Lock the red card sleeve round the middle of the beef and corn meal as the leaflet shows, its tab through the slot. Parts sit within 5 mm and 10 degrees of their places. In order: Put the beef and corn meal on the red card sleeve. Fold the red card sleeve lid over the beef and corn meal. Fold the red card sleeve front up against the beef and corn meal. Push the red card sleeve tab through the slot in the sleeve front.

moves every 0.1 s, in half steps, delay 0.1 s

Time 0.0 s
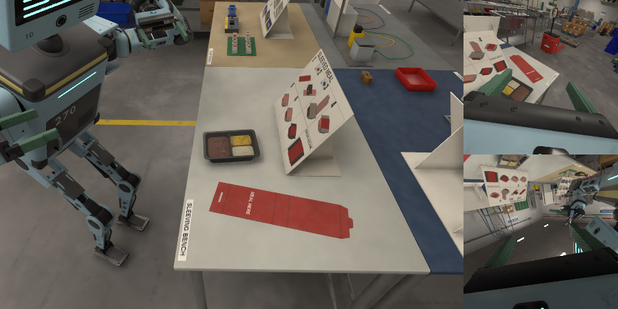C544 R396599377567507574426507567110e300645331 L451591466549529418414501449110e443622570

hold
B503498499
B512493498
B525487495
B536480493
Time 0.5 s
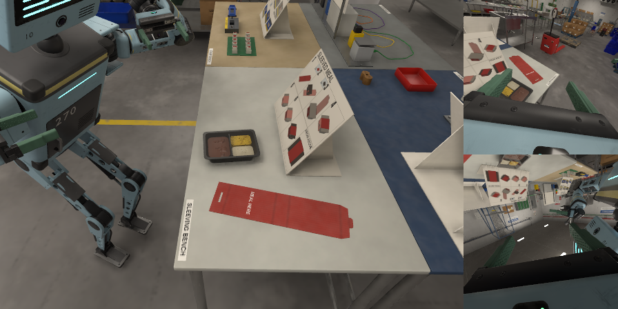C544 R397598374567507574426507567110e302645329 L453591464549529418414501449110e445622567

B544475491
B549472490
B552471490
B551471490
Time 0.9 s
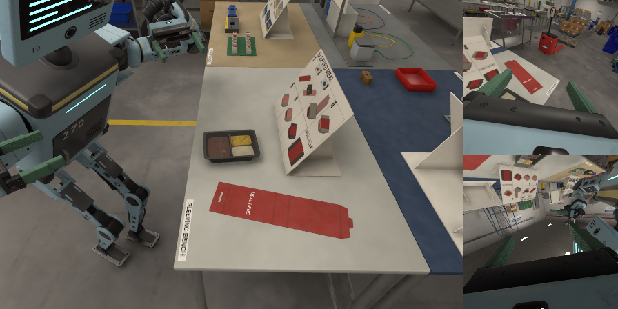C544 R410599354569507572428507569110e311645314 L468591442547529417413501451110e461622548

B547474490
B540478492
B531483494
B520488496
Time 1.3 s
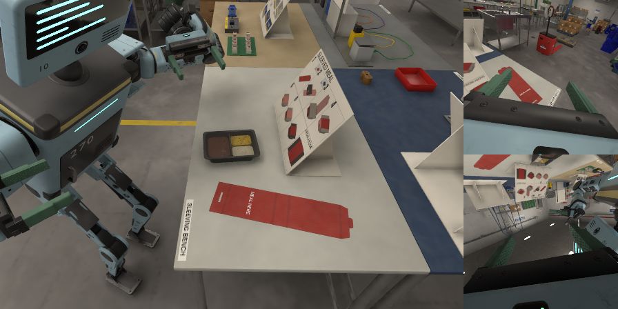C544 R422599332571507570430507571110e324645293 L483591418544529415411501454110e481622522

B509495498
hold
hold
hold
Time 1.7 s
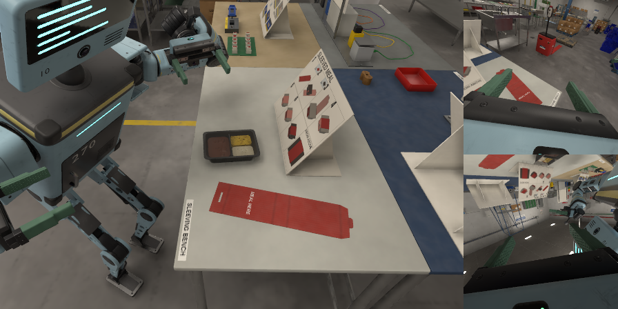C544 R423599331572507570430507571110e325645291 L484591417544529415411501454110e483622520

hold
hold
hold
hold
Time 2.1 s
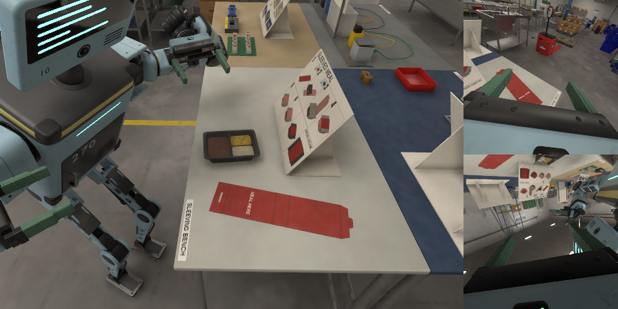C544 R423599330572507569430507571110e325645291 L484591416544529415411501454110e483622520

R513508505513496501493 L512502500501500505497
R526516511528490500480 L523506500504498509491
R539524513541488501500 L533512499505496515500
R547528518550488506488 L537512501506496517493
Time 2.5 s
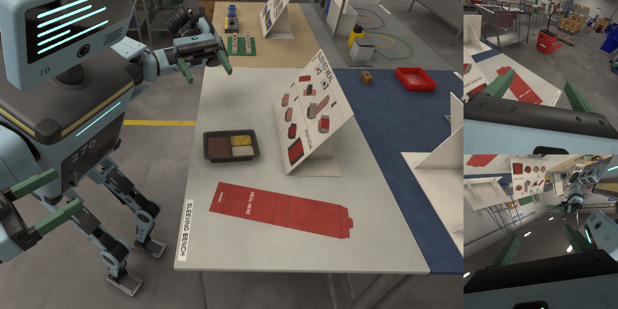C544 R429602333567493574426493567090e327647291 L489593416543534416412496453101e483623519

R549530524551486512500 L538512502506496517500
R547528530549486515490 L540516503505494519494
R544522540550484518500 L540518503505494519500
R540512551546480520490 L538518502505494519492
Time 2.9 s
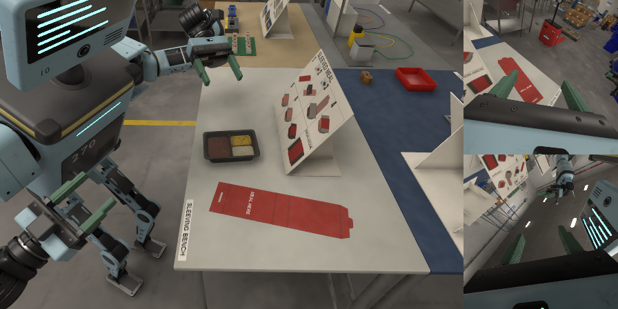C544 R439608339561471574422462549068e335654291 L498596417540544420415486449088e484623518

R539502564544474524500 L537520501505490519500
R539494572541472524490 L537520501504488516493
R538486581539470525500 L537520503504488514500
R536480589535470527492 L537522503504486514493
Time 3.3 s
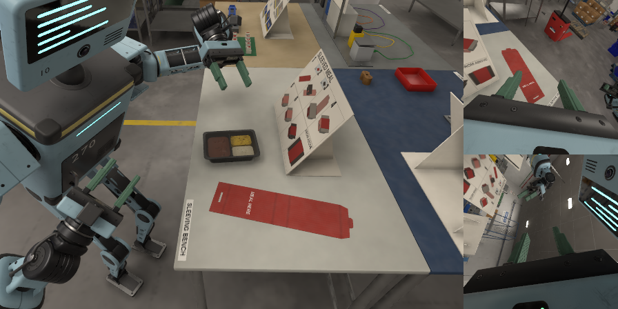C544 R448607355551457574424437516048e353662292 L506600417540552425422477442073e485624516

R537478591534472529500 L537522503503486511500
R539478592533474531492 L537518503503486506493
R542484594529478533500 L539518504504486505500
R545490594526482534500 L540518503503486502496
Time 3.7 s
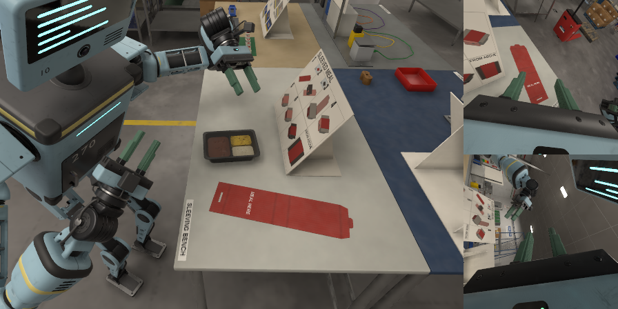C544 R456603373547450573438422487032e370665294 L513604417544556430429473435059e486624515

R549500591521488535500 L542516504504486500500
R551510588517494538500 L541516505505488499500
R551526590513498540500 L541514505505490499500
R550540589508502542503 L540514507506490497500
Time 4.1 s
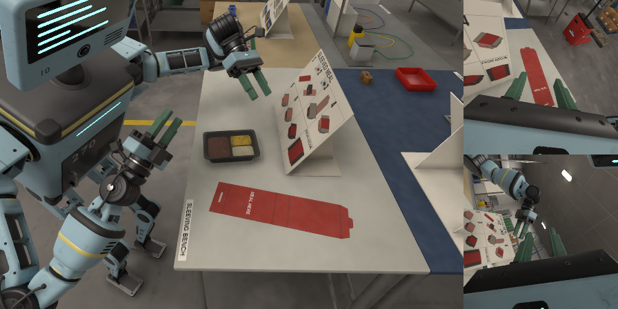C544 R468605396557455569467411469032e395664303 L524609418551559437437476426055e487625512

R545552585501506542500 L540514507506492497500
R539564579495510541496 L540514507505492496500
R531576574491512539500 L542516508508492495500
R523584571487514539500 L541516510510494494500
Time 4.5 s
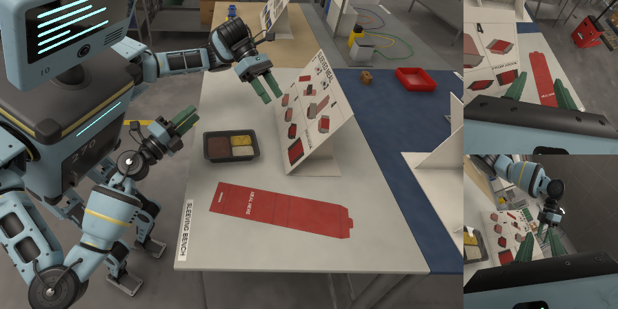C544 R477617412570473566491405471030e406662310 L532612420555560443440481422055e487625511

R514590564480514537500 L539514509508494495500
R503598558474514536500 L539516509508494495500
R494602550471514534500 L538518511510496494500
R486602543466514534500 L539516513510496494500
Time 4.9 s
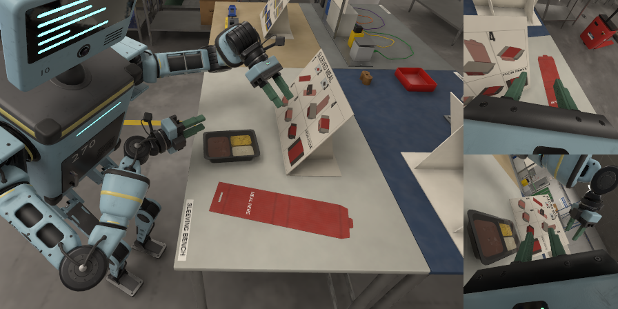C544 R478641427581508558518402489030e418662324 L542616422561562450443490418055e488626510

R477602535461514531500 L539516513509496496500
R469600526459512527500 L537516512510496494500
R469584517464510523500 L531514511509498496500
R474562508471508518500 L523510509508498498500
